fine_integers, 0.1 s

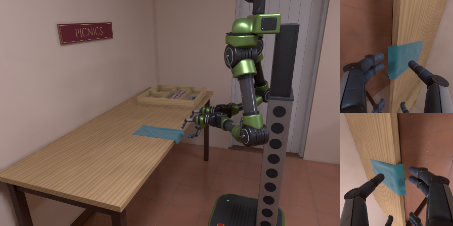R 399 -77 69, 75 0 -66, -66 0 -75, 52, tips 0 -35 145, 12 35 147, -12 34 146. L 397 85 69, 75 1 -66, 66 0 75, 52, tips 0 35 145, 12 -34 146, -12 -34 146. Base. Camera -78 1477 726, 36 -87 -34, -93 -38 -3
39894,-7718,6915,-17238,17178,-7708,5229,0,-3499,14530,1151,3464,14666,-1152,3416,14643,39686,8458,6888,17216,17207,7856,5218,0,3511,14524,1152,-3431,14635,-1151,-3404,14609,0,0,0

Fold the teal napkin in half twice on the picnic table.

40048,-6966,5802,-17031,16729,-7999,5242,0,-3522,14534,1152,3438,14727,-1152,3474,14641,39804,8191,5678,16918,16801,8127,5262,0,3535,14527,1152,-3493,14633,-1151,-3437,14614,7,-11,-2
